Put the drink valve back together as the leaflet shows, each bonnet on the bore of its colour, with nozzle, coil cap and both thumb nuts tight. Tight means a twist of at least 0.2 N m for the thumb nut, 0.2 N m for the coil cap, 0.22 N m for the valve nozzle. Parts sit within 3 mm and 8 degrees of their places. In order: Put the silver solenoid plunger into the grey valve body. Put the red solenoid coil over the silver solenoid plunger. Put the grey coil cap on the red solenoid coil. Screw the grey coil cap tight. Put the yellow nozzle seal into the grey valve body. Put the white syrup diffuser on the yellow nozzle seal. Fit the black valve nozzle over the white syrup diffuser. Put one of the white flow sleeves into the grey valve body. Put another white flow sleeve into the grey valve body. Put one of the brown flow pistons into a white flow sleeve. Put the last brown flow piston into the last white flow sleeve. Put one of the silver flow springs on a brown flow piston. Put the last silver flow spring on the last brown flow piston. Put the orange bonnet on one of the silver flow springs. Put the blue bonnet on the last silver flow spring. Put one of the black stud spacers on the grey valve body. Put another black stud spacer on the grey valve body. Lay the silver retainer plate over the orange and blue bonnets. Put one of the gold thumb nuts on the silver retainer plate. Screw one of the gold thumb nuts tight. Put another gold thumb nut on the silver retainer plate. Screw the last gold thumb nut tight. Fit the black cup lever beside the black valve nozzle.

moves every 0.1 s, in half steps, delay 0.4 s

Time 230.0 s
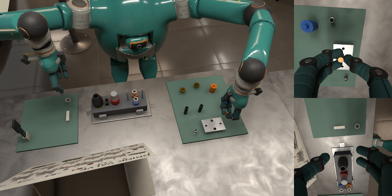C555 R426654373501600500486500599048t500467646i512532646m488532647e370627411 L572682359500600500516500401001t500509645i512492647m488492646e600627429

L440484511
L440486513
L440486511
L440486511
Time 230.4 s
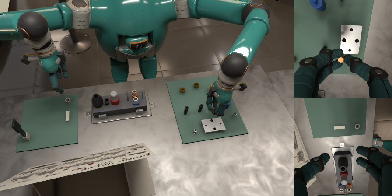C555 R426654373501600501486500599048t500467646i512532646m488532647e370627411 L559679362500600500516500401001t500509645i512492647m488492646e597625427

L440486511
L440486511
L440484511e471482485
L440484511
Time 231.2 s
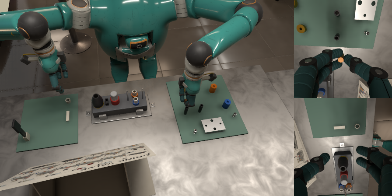C555 R426654373501600500486500599048t500467646i512532646m488532647e370627411 L533672367500600500516500401001t500509645i512492647m488492646e586619420

L440486511
L440488511
L440490513
L440492513
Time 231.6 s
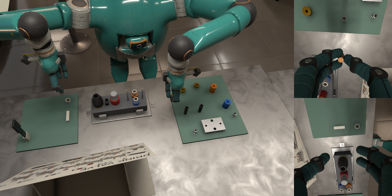C555 R426654373501600501486500599048t500467646i512532646m488532647e370627411 L520669370500600500516500401001t500509645i512492647m488492646e578617416

L440496511
L440498511
L438500511e455490491
L442504512e455492491
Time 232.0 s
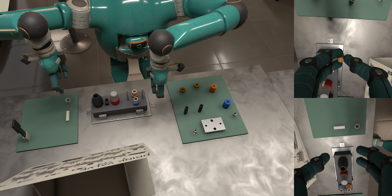C555 R426654373501600501486500599048t500467646i512532646m488532647e370627411 L507667373501600501516500401001t500509645i512492647m488492646e569615413

L455524510e469504491
L471544506
L487546502
L496538499
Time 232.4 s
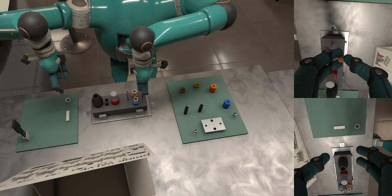C555 R426654373501600500486500599048t500467646i512532646m488532647e370626411 L494667375501600500516500401001t500509645i512492647m488492646e559613410

L498526499
L500518500
hold
hold
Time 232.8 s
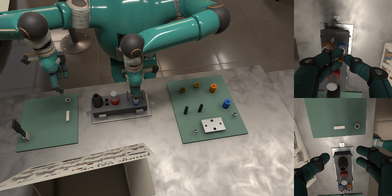C555 R426654373501600501486500599048t500467646i512532646m488532647e370626411 L490675376501600501516500401001t500509645i512492647m488492646e556616409

hold
hold
hold
L500500500
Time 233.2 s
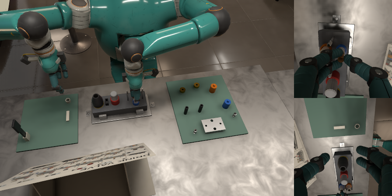C555 R426654373501600500486500599048t500467646i512532646m488532647e370626411 L490678376501600501516500401001t500509645i512492647m488492646e557618408

L498502499502500501500
L498504499504500499500
L498504499
L498504499502502499500
L500506500
L500506500
L500504500
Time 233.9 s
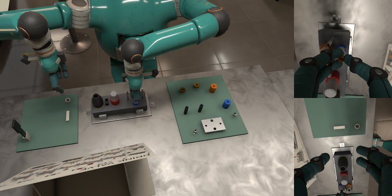C555 R426654373501600500486500599048t500467646i512532646m488532647e370626411 L489678376501600502516502401001t500509645i512492647m488492646e556619407

L499504502
L499506502
hold
L501504498
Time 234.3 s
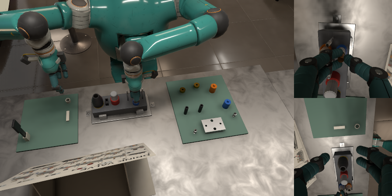C555 R426654373501600501486500599048t500467646i512532646m488532647e370626411 L489679376501600503515503401001t500509645i512492647m488492646e555619407

hold
L500502500
hold
hold
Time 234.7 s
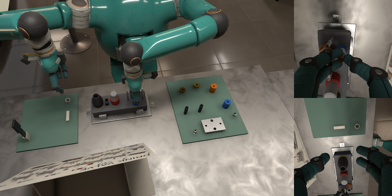C555 R426654373501600501486500599048t500467646i512532646m488532647e370626411 L489680376501600503515503401001t500509645i512492647m488492646e556620407

hold
Lt500497499i500502499m500502499
Lt500502500i500497500m500497500
L500498500t500507500i500493500m500493500
Lt500509500i500492500m500492500
Li500492500m500492500
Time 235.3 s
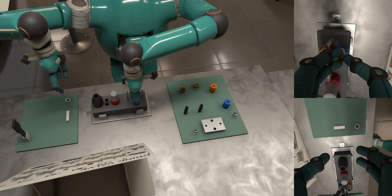C555 R426654373501600501486500599048t500467646i512532646m488532647e370626411 L489681376501600503515503401001t500509645i512492647m488492646e555620407

Li500494500m500494500
Lt500501500i500496500
Li500499500m500499500
Li500501500m500501500
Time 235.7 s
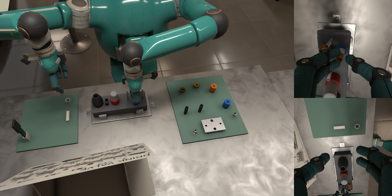C555 R426654373501600501486500599048t500467646i512532646m488532647e370626411 L489681376501600503515503401014t500516645i512485646m488485646e556620407

Li500502500
L500498500
L500492500m500501500
L500482500
L500472500
L505460497
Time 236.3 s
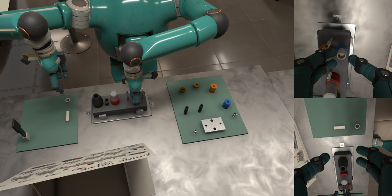C555 R426654373501600501486500599048t500467646i512532646m488532647e370626411 L489681376501600503515503401020t500519646i512482646m488482646e556620407

L512452495
L526460489
L544478480
L556492475
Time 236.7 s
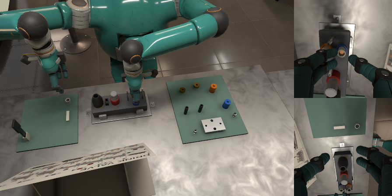C555 R426654373501600501486500599048t500467646i512532646m488532647e370626411 L489677376501600503515503401019t500519646i512483646m488483646e555618407

L558500474500498500500
L558504474
L558506474
L556510473498500499500
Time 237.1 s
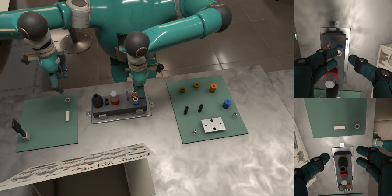C555 R426654373501600500486500599048t500467646i512532646m488532647e370626411 L495669373501600503515503401019t500519646i512483646m488483646e558616409

L556514475
L556516475
L557516475
L557516475499500502500
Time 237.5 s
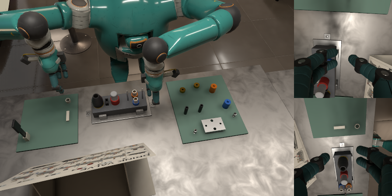C555 R426654373501600500486500599048t500467646i512532646m488532647e370626411 L509670367501600503516503401019t500519646i512483646m488483646e568618411

L556516475
L556516475498500499500
L556518475e519506508
L556516473
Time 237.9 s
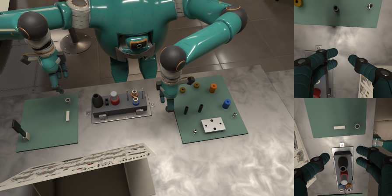C555 R426654373501600500486500599048t500467646i512532646m488532647e370626411 L521673361501600502516502401019t500519645i512483646m488483646e575621412

L554514474
L554516474498498501500
L554520474
L544530478
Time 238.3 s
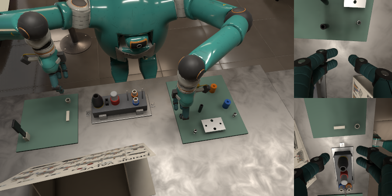C555 R426654373501600501486500599048t500467646i512532646m488532647e370627411 L534677356500600502516502401019t500519646i512483646m488483646e579623414

L529546488
L514550494
L505546497
L500534500
